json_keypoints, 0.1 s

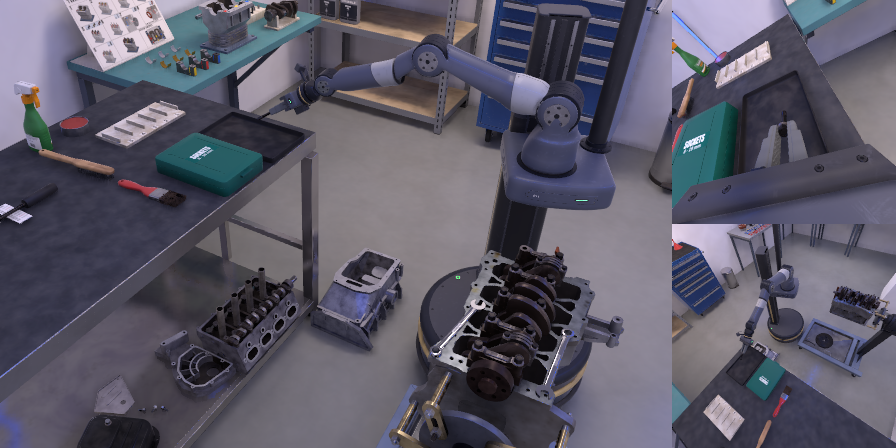R -151 -822 900, -20 -79 -58, -91 36 -19, 13. Base. Camera 1714 -377 1864, -80 -10 -60, -14 99 2
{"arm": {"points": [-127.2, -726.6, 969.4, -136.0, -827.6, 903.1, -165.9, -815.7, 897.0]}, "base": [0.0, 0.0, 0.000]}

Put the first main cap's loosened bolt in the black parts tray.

{"arm": {"points": [-127.1, -726.3, 969.7, -141.7, -824.9, 902.3, -160.0, -817.7, 898.6]}}
